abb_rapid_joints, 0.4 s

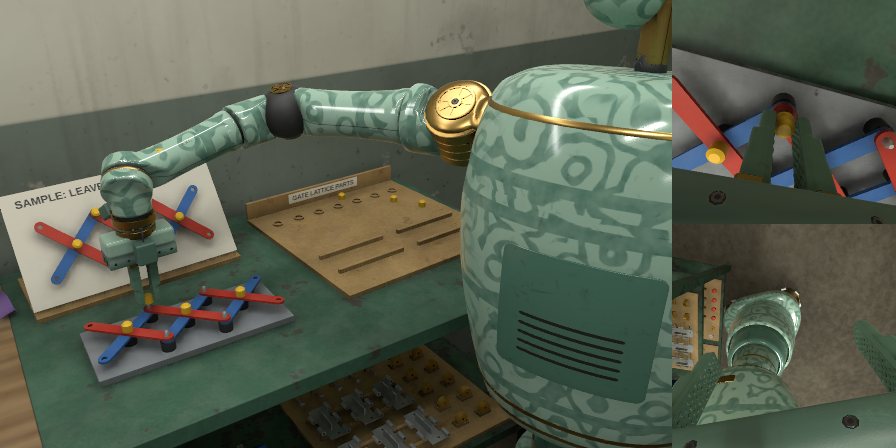R joints 137 51 -96 123 -96 120 -148, 344 -201 332, 0 0 -100, 0 -100 0, 110. L joints 137 92 64 70 -67 -92 -66, -224 672 65, 0 0 -100, 93 -37 0, 15. Torso joints 322. Base. Camera -804 -140 628, 74 53 -42, 57 -82 -3
T_ROB_R: MoveAbsJ [137.1,51.0,-95.9,123.3,-96.5,120.0,-147.7], vmax, fine, tool0;
T_ROB_R: g_MoveTo 110.0;
T_ROB_L: MoveAbsJ [137.1,91.9,64.3,69.8,-66.5,-91.5,-65.7], vmax, fine, tool0;
T_ROB_L: g_MoveTo 15.3;
Set_torso [321.9];
Set_base [0.0,0.0,0.0];

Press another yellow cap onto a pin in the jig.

T_ROB_L: MoveAbsJ [137.5,92.4,64.7,69.1,-67.0,-90.4,-65.9], vmax, fine, tool0;
T_ROB_L: g_MoveTo 0.4;
